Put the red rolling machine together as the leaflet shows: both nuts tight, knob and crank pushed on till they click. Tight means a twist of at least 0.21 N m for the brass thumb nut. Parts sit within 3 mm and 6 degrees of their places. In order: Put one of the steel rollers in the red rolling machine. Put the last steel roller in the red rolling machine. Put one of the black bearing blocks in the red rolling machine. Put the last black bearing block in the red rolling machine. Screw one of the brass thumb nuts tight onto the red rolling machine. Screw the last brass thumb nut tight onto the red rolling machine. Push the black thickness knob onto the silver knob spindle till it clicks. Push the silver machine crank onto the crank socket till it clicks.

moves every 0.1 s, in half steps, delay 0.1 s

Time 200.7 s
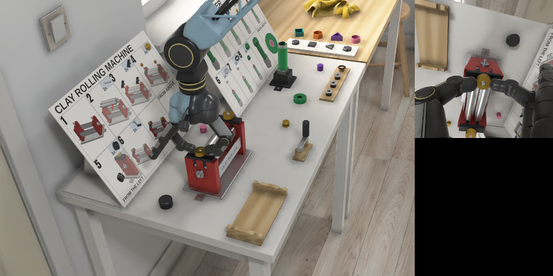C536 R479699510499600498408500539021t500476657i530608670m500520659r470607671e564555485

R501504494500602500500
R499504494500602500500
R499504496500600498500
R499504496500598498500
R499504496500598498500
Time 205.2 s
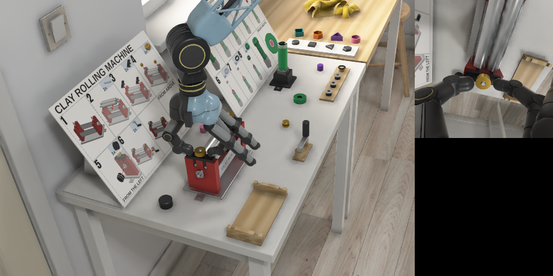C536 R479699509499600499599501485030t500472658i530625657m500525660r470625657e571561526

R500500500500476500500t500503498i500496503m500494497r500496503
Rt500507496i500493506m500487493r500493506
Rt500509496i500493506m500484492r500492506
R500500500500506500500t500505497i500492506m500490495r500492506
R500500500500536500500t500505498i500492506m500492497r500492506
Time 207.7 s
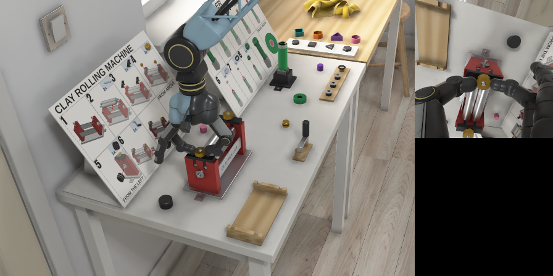C536 R479699510499600499406500535021t500476657i530595676m500520659r470595676e563555485

R499502494500602498500
R496502491500600498500
R497502495500600498500
R500502498500600500500
R498504498500596500500m500481489
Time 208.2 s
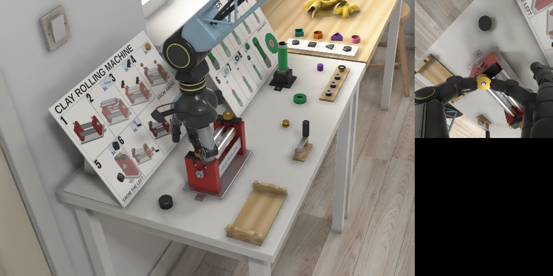C536 R480699510499600499472501596021t500477657i530595676m500520659r470595676e561558472

R500506498500580498500
R500508498500564498500
R500510498500556500500
R502512498500552500500
R505510497500550498500
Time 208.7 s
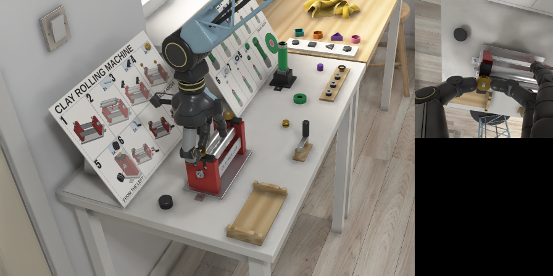C536 R479699510499600499535502593021t500477656i530595676m500521659r470595676e560561464

R502510498500548498500
R500510498500548498500e493520472
R502510498500546498500t500507497m500485493e493520474
R503510496500530498500t500503499m500494498e495516483
Rt500499500m500499500e497508493
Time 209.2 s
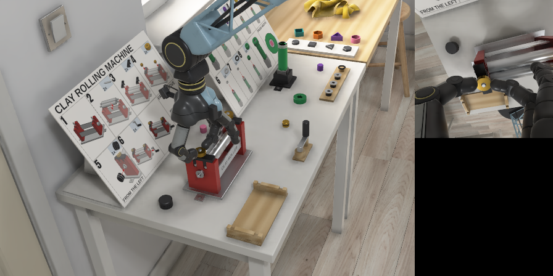C536 R479699511499600499571502571021t500477656i530595676m500521659r470595676e559564458

Rm500501500
Rt500499500
Rt500499501
Rt500497501m500502500
R502504500500500500500t500493501i500510495m500506500r500510495
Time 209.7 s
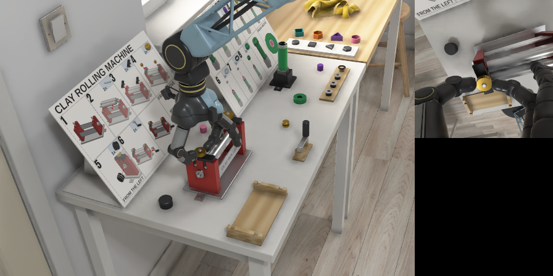C536 R479700510499600499572501569025t500475656i530595676m500523659r470595676e559565457

Rt500491501i500519489m500507500r500516491
Rt500495501i500520488m500505501r500517490
Ri500518488m500502501r500515490
R500496500i500512491r500511492
R500486500i500508494m500499500r500509494
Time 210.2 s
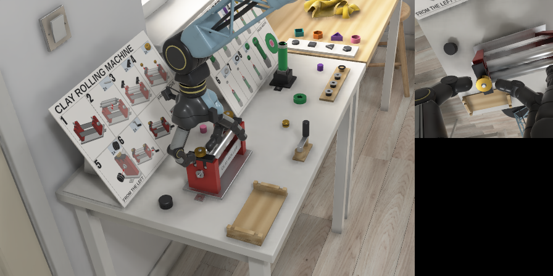C536 R479700510499600499572501569039t500468657i530618662m500530660r470615664e559565457

R500476500r500506495
R500472500i500502498r500505496
R500474500
R500484500i500501499r500505496
Ri500504496
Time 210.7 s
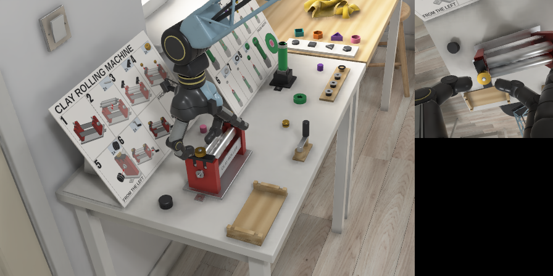C536 R479694510499600499572501569038t500468658i530621660m500529660r470623659e561561457

Rr500502498
hold
Ri500503497
hold
Ri500503497
R500502500
hold
Ri500503497
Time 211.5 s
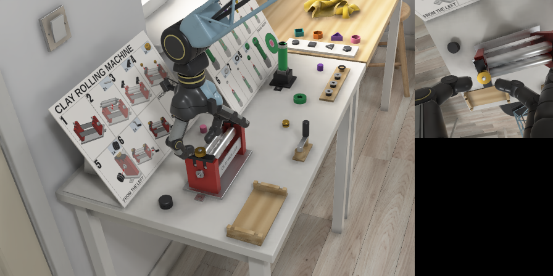C536 R479695510499600499572501569038t500468658i530621660m500529660r470625657e561562457

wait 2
Rt500498503i500503497m500503503
Rt500489511m500515512
Rt500464520m500537519
Rt500448516i500503497m500546515
Rt500455507m500539506
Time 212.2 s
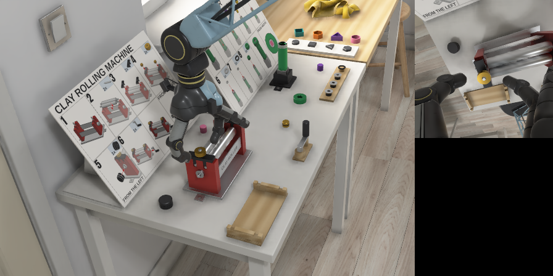C536 R479695510499600499572501569086t500447675i530619662m500556677r470625657e561562457

Rt500473499i500506494
Rt500487497i500507494m500512498
hold
Ri500504497m500504499
R500488500500488500500t500503500i500503497m500497500
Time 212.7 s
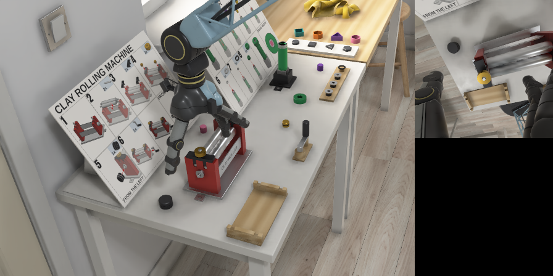C536 R479695510499600499572501569152t500408676i530623659m500589678r470625657e561562457

R500468500502468502500t500507500m500492500
R500456500503444505500t500509500m500490500
R500458500505422507500t500510499m500490499
R498466500504412509500t500509499m500490499
R496468499502410511500t500508499m500490499e528454543
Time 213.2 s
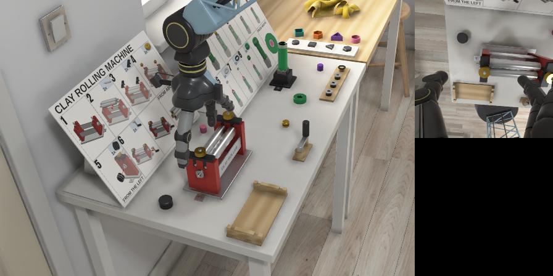C536 R479687510495600501533501594134t500419676i530625657m500577678r470625657e565554461

R496468499500412510500t500507500m500490500
R492470498498412510500t500507500m500490500
R490472498496412509500t500507500m500489500
R485478495494412509500t500508500m500489500
R479486492494412507500t500508499m500489500
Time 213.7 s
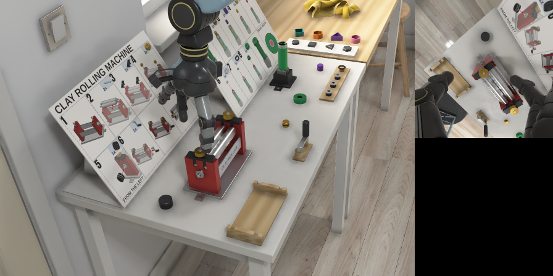C536 R476678509488599491446501584105t500431676i530625656m500559678r470625657e572543479

R475498493493410507500t500509500m500488501
R475510493491408506500t500509500m500488500
R475518493489408504500t500509500m500488500
R475522491487406501500t500509500m500488500e464560558
R475526491487404501500t500509500m500495500
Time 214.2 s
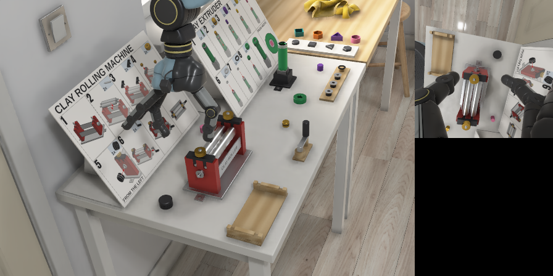C536 R471680506496598478403501523078t500442676i530625656m500543678r470625657e569549493

R477526493488402500500t500509500m500495500
R477526493488402498500t500510500m500497500
R478528489489404496500t500511500
R478530487491404492500t500512500
R480530490494404491500t500503500i500498501m500493499r500499501
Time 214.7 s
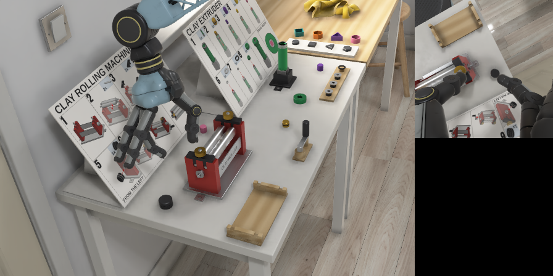C536 R465686504520595475421500438058t500455676i530625656m500536678r470625657e557571503

R480532488494402491500t500501500i500500501m500499500r500499500
R480532486496402489500t500502500r500500499
R481530484499402487500t500504500r500501499
R483530482500402488500
R485532483504402489500m500501500
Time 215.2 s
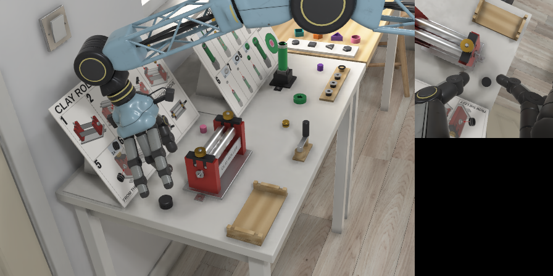C536 R460694502541591499499499400051t500460676i530625657m500535678r470625656e545602495

R487530485506402491500
R489532485508402491500
R490530488510402492500
R491532486511402494500
R491536486511404496500
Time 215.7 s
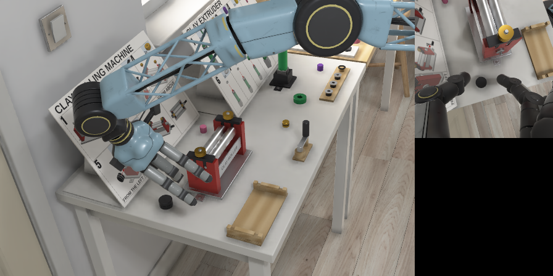C536 R457702500532587538577499437050t500462676i530624657m500535678r470625657e543605479

R496540491509424498500
R499546494506452501500
R499536496504478503500
R499514496502492502500
R500500500
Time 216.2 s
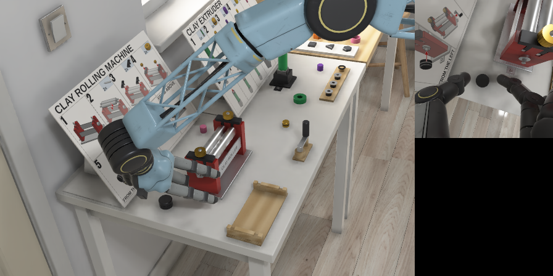C536 R455712499511584553598500480050t500462676i530624657m500535678r470625657e545593471

hold
hold
hold
R500516498
R501532496
R501548494
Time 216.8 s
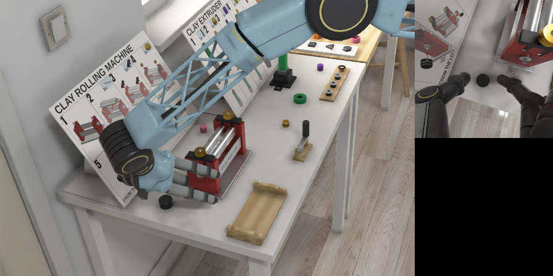C536 R456714498511584553598500480050t500462676i530624657m500535678r470625657e545595471

R499546496t500502500m500498500
R500540498t500506500m500495500
R500526500t500509500m500491500
R500512500t500511500m500489500
R500504500t500503499m500497499
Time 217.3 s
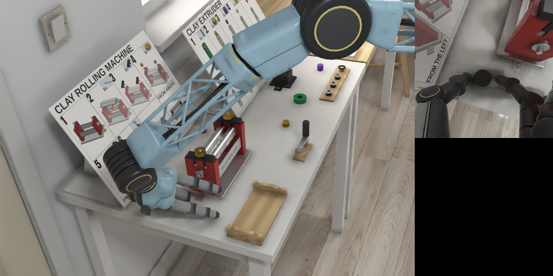C536 R455723498511584554598500480041t500466676i530624657m500531678r470625657e544601470

Rt500510497i500496504m500487496r500495504
Rt500518494i500493506m500476491r500493506
R502504500498502498500t500523492i500493506m500470487r500493506
R502502500i500492506m500472488r500492506
R502496500i500492506r500492506
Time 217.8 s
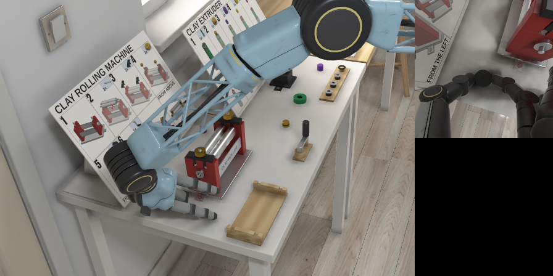C536 R455724498511584553598501480027t500472675i530619662m500523677r470620661e544601470

R502486500i500492506r500492506
R500470500i500492505r500492505
R500460500t500518494i500492505m500475490r500492505
R502470500t500512496i500492505m500483494r500492505
Rt500509498i500492505m500488497r500492505
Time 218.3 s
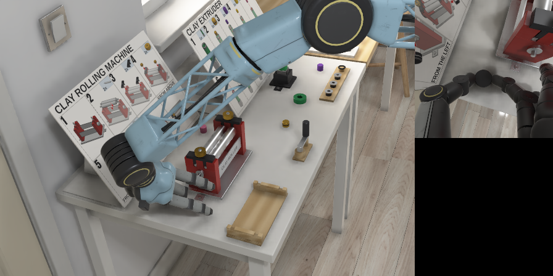C536 R455719498511584553598500480027t500473675i530607670m500523677r470608669e544598470

Rr500492505
R500500500m500487496r500492504
R500496500500502500500i500499500r500495502
R506482499491518502500
R513466497482538507500r500498501
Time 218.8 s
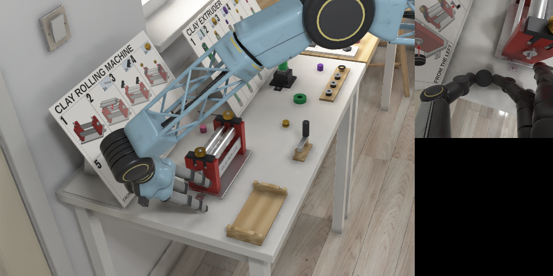C536 R455717498512584553598500479028t500473675i530599675m500524678r470597676e545597471

R516458499473562513500i500498501m500484494
R516460499468578518500t500512496i500497501m500481493
R514462503467586524500t500514496m500478492
R516464501468588528500t500516494i500498501m500476490
R519464498473588533500t500518494i500499500m500473489e542402554
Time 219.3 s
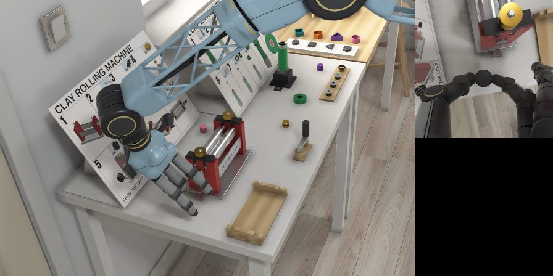C536 R459708497521595523572502430028t500473675i530596676m500524677r470595676e547588484

R521464496480586537500t500520493m500470487
R522462492486586540500i500499500
R522464492492586541500
R522468492498578538500
R520472490503570533500
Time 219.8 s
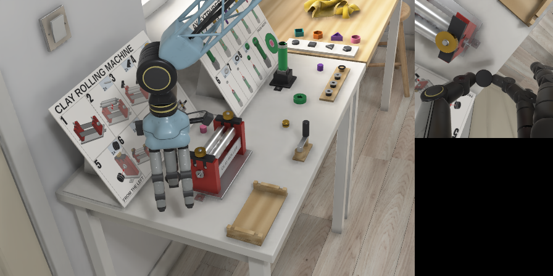C536 R464699495491600502493501400027t500474675i530595676m500524677r470595677e563556487

R518476490507564528500
R518482491509556524500e527464408
R517488489512550521500e523478409
R517492489512546519500e518492404
R512500490515546517500e510510392
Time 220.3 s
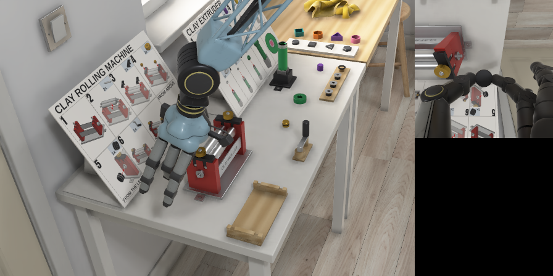C536 R469694493473595518443500418027t500474675i530595676m500524677r470595677e569548465

R508510491517546516500e501528386
R504518493520546514500e495544385
R501520494520546514500e495558387
R501522494522550513500e492578380
R497524493524552511500e487596383
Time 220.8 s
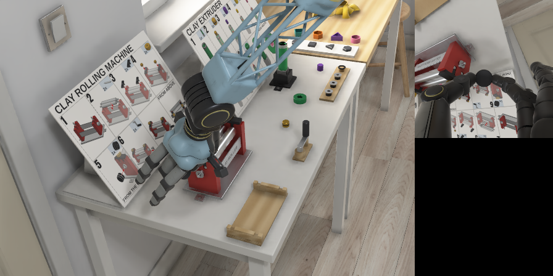C536 R470697492473588540416500445027t500474675i530595676m500524677r470595677e569555443

R496526491527554510500e480600408
R497526495529556506500e467600450
R496526499530556504500e455598489
R496528501530556502500e449606510
R496528499527552499500e450614516
